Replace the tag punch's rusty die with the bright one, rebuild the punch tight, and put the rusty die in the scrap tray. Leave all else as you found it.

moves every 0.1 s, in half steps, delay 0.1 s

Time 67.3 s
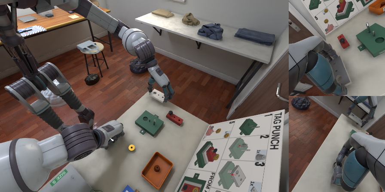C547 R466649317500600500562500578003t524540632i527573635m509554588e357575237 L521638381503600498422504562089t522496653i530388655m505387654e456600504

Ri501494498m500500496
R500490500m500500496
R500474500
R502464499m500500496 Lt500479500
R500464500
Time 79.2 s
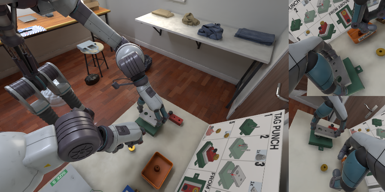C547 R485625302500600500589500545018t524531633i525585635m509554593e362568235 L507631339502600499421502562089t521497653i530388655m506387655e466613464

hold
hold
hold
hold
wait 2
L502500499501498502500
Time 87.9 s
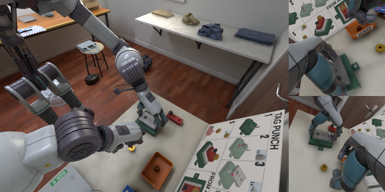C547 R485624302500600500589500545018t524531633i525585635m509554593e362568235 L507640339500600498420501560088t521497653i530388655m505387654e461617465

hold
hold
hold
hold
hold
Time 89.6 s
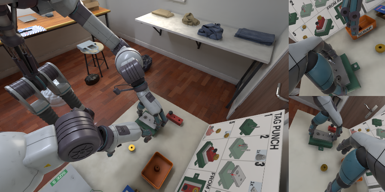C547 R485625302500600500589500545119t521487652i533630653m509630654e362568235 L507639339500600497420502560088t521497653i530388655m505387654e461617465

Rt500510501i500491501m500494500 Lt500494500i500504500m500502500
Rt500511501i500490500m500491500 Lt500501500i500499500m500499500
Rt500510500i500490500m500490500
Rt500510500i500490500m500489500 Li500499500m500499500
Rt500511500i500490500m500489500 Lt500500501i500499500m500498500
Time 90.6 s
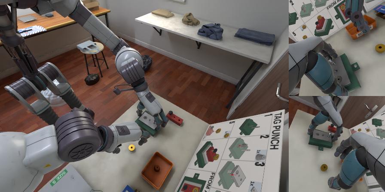C547 R485625302500600500589500545065t522516653i533600655m509603654e362568235 L507640339500600498420501560101t521503653i530382655m505381654e461617465

Rt500508500i500490500m500489500 Lm501500500
Rt500502500i500495500m500494500
Rt500502500i500497500m500496500
Rt500502500m500497500
Rt500499500i501500500m500501500
Rt500503500i500498500m500499500
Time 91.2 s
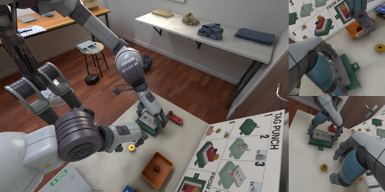C547 R485625302500600500589500545040t522527653i533587655m509588654e362568235 L507640339500600498420501560102t521503653i530381655m506381654e461617465

Rt500501500i500499500
Rm500499500
Rt500506499i500498499m500497499
Rt500501500i500501500m501500500
Rm500499500
Rm500500501
hold
L500498500
R502502504500490500500 L502484499
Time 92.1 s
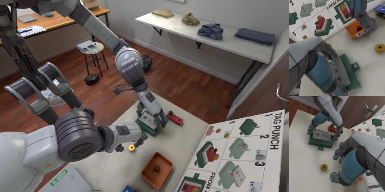C547 R485625302500600500589500545037t522529653i533587655m509587655e362568235 L507640339500600498420501560102t521503653i530381655m506381654e461617465

R502506510500476500500 L503464501
R506514519500460500500 L504440500
R511522524500450500500 L507426501t501499500i500501500m500502500
R510534522500452500500 L526432504m500501500
R507546516500464500500 L549452511502500499500t500492501i500504500m500503500
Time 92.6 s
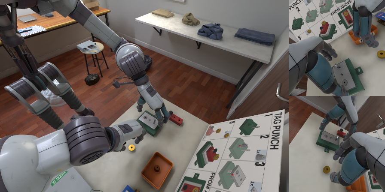C547 R486627305500600500575500566037t522529653i533587655m509587655e367569236 L507628339500600497420502560101t521503653i530382655m506381654e465614463

R502550510501480502500 L579476519t500498500i500501500m500501500
R500538504 L600490523501502497500t500495500i500503500m500503500
R501520502500498500500 L609506528t500502499i500499500m499500500e525468517
R501508502 L601518529501502497500
R500502500 L575540521t500503500m500499500
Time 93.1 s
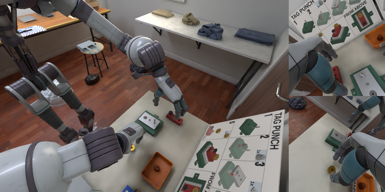C547 R487637308500600500562500579037t522529653i533587655m509587655e371573239 L528622344501600499421502561093t522498653i530385655m506384654e473607463

L545560512499500498500
L519562507
L503546503
L498524501
L498512501
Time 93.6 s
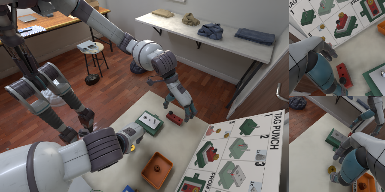C547 R487637308500600500562500579037t522529653i533587655m509587655e371573239 L540634347502600499421502561097t521501653i530383655m506383654e472607465

hold
hold
R499520498 L500522496
R500536496 L501542493499502498500
R500542496 L499550494
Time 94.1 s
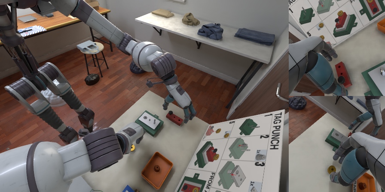C547 R487638308500600500562500579037t522529653i533587655m509587655e371574239 L540636347502600499421503561097t521501653i530383655m506383654e471608465

R503526497t500502500i500498500m500498500e501504502 L502536499t500499500i500501500m500502500
R500514500t500505500i500495500m500494500 L500518500t500496500i500504500m500505500
R500506500 L498508501m500505500
Rt500504500i500495500m500494500 Lt500496500i500504500m500505500
Rt500504500i500495500m500494500 Lt500496500i500504500m500505500
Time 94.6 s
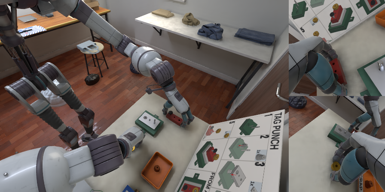C547 R487645307500600500562500579029t522533653i533583655m509582655e371576240 L540645346503600498421503562090t522498653i530387655m506388654e468611465

Ri500495500m500494500 Lt500496500i500504500m500505500
Rt500504500i500495500m500494500 Lt500496500i500504500m500500501
Rt499499500i500500499m500494500 Lt500496500i500504500m500499500
Rt500504499i500498499m500498499 Lt500501500i500499500m500501500
Rt501511497i499496498m500497497 Lt500494500i500503500m500503499
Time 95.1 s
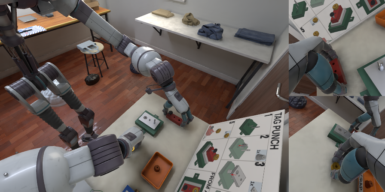C547 R487645307500600500562500579020t522535654i534578655m509574656e371576240 L540645346503600498421503562082t522493653i530391655m506390655e468611465

Rt501513497i499495499m499497497 Lt500488500i500508500m500505499
Rt500510498 Lt500483500i500511500m500506500
Rt500510497i499494499m500495498
Rm500495498 Lt501483500i500511500m500507500
Rt501510497 Lt501483499
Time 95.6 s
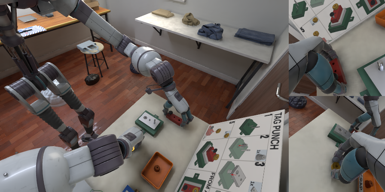C547 R487645307500600500562500579018t522538653i533578654m509574654e371576240 L540645346503600498421503562079t522492654i530392655m506392655e468611465

Rt501511497
R500496500 L500496500
R500482500500502500500i499493498 L501476502
R498466496500506500500t501512497 L500448500
R496458491500520500500 L497412497e528472498
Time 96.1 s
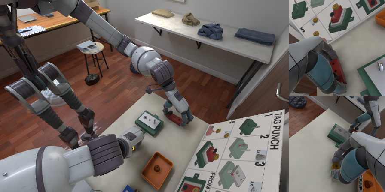C547 R487644307500600500562500578018t522538653i533577655m509574654e371575240 L540643346503600499421503562079t522492653i530393655m506392655e469610465

R491462484500534500500 L487394495e532468494
R491470480500544500500t501513497i499492498m500494498 L465402490e525476491
R490478478500548500500t501514496i499492497 L435428483
R493486484500540500500t501515496i499491497m500493497 L402462476
R495488489499528498500 L382484472
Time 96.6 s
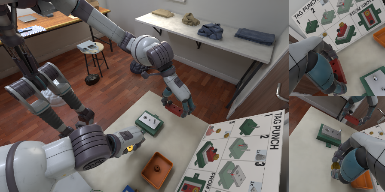C547 R485635303499600500583500556017t522538653i534577655m509574654e364571236 L533621344503600498421504562079t522492653i530393655m506392655e474605464

R496492495499514498500 L386502475
L408510480
L442526489
L473534494501500502500
L490524498
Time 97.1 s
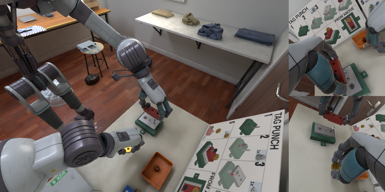C547 R484633301500600500589500545017t522538653i534577654m509574654e361571236 L508622339504600498421504562079t522492653i530393655m506392655e468612462

L497508499
R500500500
hold
hold
hold
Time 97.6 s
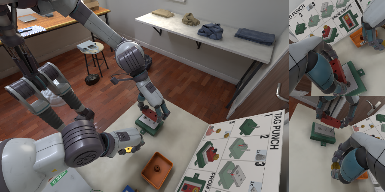C547 R484634301500600500589500545017t522538653i534577654m509574654e361571236 L507625339503600498421503562079t522492653i530393655m506392655e466613462

L499498498502500499500
L497498497503502497500
L497502497503502497500
L500506500
L501508502
L500510500e501498506
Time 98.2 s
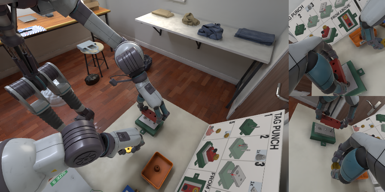C547 R484634301500600500589500545017t522538653i534577654m509574654e361571236 L507626338505600500422504562079t522492653i530393655m506392655e466613462

L500510500
L500510500
L498512501
L498512501
L500510500
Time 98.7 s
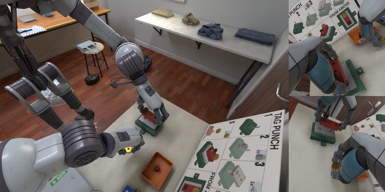C547 R484634301500600500589500545017t522538653i534577654m509574654e361571236 L507629339504600500422504562079t522492653i530393655m506392655e466613463

L500510500
L500510500
L500510500
L500510500
L500510500
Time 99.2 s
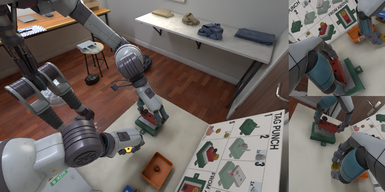C547 R484634301500600500589500545017t522538653i534577654m509574654e361571236 L507632338504600500422504562079t522492653i530393655m506392655e465614463

Rt502515496i498491497m499494498 L500510500
L499510498
L497510499
L498510501
L500508500
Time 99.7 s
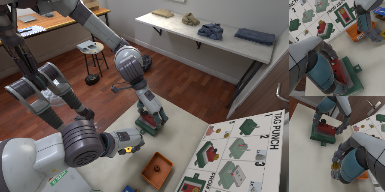C547 R484634301500600500589500545017t522538653i534577654m509574654e361571236 L507635338505600500422504562079t522492653i530393655m506392655e463615464

L500498500
hold
hold
hold
hold
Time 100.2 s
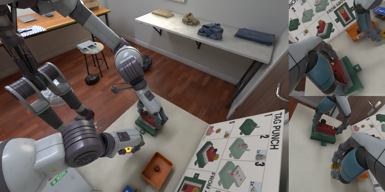C547 R484634301500600500589500545017t522538653i534577654m509574654e361571236 L507636338504600500422504562079t522492653i530393655m506392655e463615464

hold
L500500500t500486500i499509500m501506499
Lt500494500i500504500m500502500
Lt500501500i500499500m500499500
hold
Li500499500m500499500
Lt500501500i500499500m500499500
Lt500502500i500498500m500498500
Lt500506500i500494500m500494500
Lt500508500i500492500m500492500
Lt500506500
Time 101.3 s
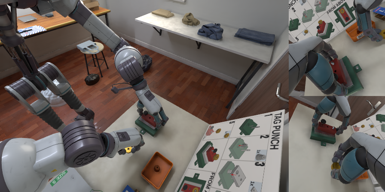C547 R484634301500600500589500545017t522538653i534577654m509574654e361571236 L507636338505600500422504562091t522498653i530386655m506386655e463615464

hold
hold
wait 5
L498484501
R500498500 L497466499
R501480502 L500444500
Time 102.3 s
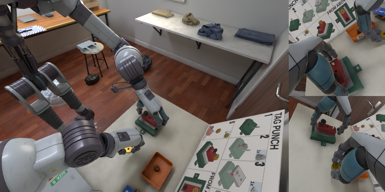C547 R484634301500600500589500545017t522538653i534577654m509574654e361571236 L507634339505600500422504562100t521502653i530382655m506382655e464615464

R502458505500498500500 L502432505
R516440521500492500500 L512440526500504500500
R534438542500486500500 L520462550501506502500
R557454568500476500500 L534486581502508504500
R573478590498468501500t501515496i498490497m500495499 L543494601500510504500e499460604
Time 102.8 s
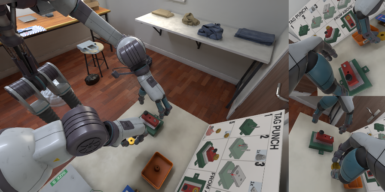C547 R489622307501600500586499551017t522538653i534577654m509574654e366569236 L509621345504600500424503565100t522502653i530382655m506382655e468610466

R580496600499464503500 L547500615500512504500
R580498600500464500500e620508558 L546500615500512504500
R570504587502468499500e603506554 L539500605500512504500
R556508571500474500500 L534498590500510504500
R533522544500484500500 L525500565502506504500
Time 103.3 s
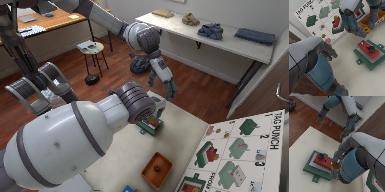C547 R509621331500600500566500575017t522538653i534577654m509574655e396571248 L521620373501600500431501572100t522502653i530382655m506382655e466599494

R515528519501492497500 L520500544501504502500
R503526501 L510502522
R499512498
L500498500500500500500
R500500500
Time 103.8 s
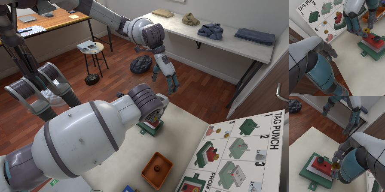C547 R512626335500600500562499579017t522538653i534577654m509574655e402575254 L524620381500600501433500574100t522502653i530382655m506382655e464594503

hold
hold
R500500500499500498500
R502498499499500494500
R502500499501500493500
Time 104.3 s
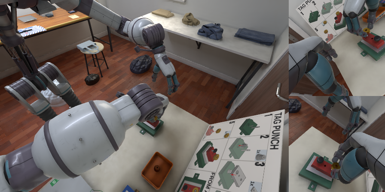C547 R512626335501600500562499578017t522538653i534577654m509574655e402575254 L524620381500600501433500574100t522502653i530382655m506382655e464594503

R500504500500500496500
R500508500
R500510500
R500510500
R498512501
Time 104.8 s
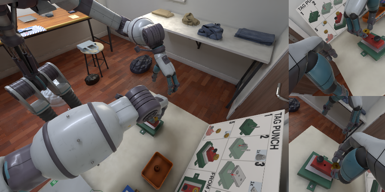C547 R513627335504600500562497578017t522538653i534577654m509574655e401576253 L524620381500600501433500574100t522502653i530382655m506382655e464594503

R500510500
R500512500
R500510500
R500500500
hold
hold
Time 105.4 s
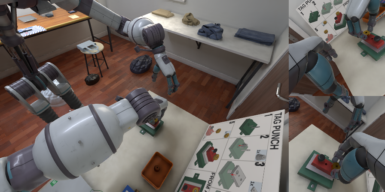C547 R513629335504600500562497578017t522538653i533576654m509574655e401577254 L524620381500600501433500574100t522502653i530382655m506382655e464594503

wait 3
Rt501514496m500494497
Rt500507499i499495499m500497499
Rt500499500i500501500m500500501
Rm500501500
hold
Rt500500499i500501500m500501500
Rt500499500i500501500m500502500
Rt500495500i500505500m500506500
Rt500494501i500507500m500511499
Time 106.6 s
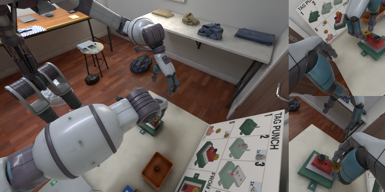C547 R513629335504600500562497578022t521535653i534579654m509577656e401577254 L524620381500600501433500574100t522502653i530382655m506382655e464594503

Rt500496500i500505500m500508499
Rt500499500i500501500m500503499
R510500493501500502500t500501500
R528500479501500506500
R537500485500500509500
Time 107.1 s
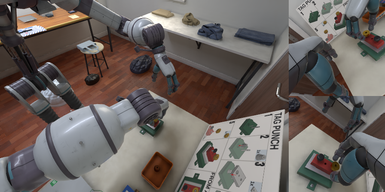C547 R514629334503600500562498578033t521531653i534584654m509585654e401577254 L524620381500600501433500574100t522502653i530382655m506382655e464594503

R534502511
R514502527
R490498526
R473496523
R467500524
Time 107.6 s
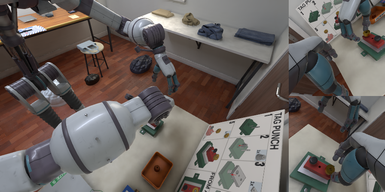C547 R518629336500600500562500579035t517529653i534584654m509585654e407576258 L524620381500600501433500574100t522502653i530382655m506382655e464594503

R464502527t507504500
R466500531t510507500
R463500510t509510499
R456500470t505509499e456492465
R468502449t499501500e458488464
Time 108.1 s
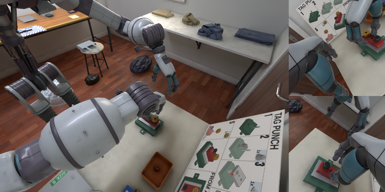C547 R509629340500600500562500579031t524533653i534584654m509585654e403578256 L524620382500600500433500574100t522502653i530382655m506382655e464594503

R498502457t497498500
R524502470m500495499
R534502469m499490498
R535504467m499486497
R533502465m499486497
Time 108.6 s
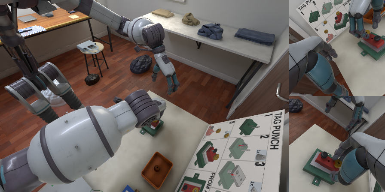C547 R511629332500600500561500579036t522532653i535588655m509590656e399576252 L524620382500600500433500574100t522502653i530382655m506382655e464594503

R535502486m499491498
R544502524i497489498m499500500
R528502547i498489498m500504501
R499500542i500497500m501505501
R476500529i500501501e491498495
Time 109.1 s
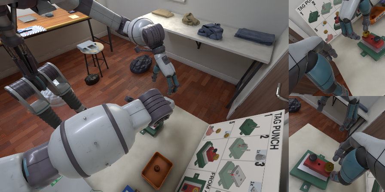C547 R518630335499600500562500579030t521532653i533582654m508582654e407576257 L524621381500600501433499574100t522502653i530382655m506382655e464594503

R468500526
R465500529t506504500i500502500
R467504533t508507500
R467502509t507509499
R460500470t503507499
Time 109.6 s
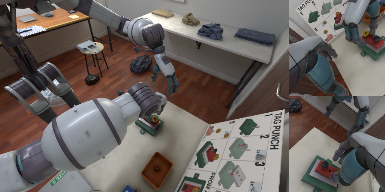C547 R511630341500600500562500579034t522530653i533584654m509584654e404577256 L524620381500600501433500574100t522502653i530382655m506382655e464594503

R472498449t499501500
R500500456t498498500
R523502468
R534504469m498490498
R534506469m498486497
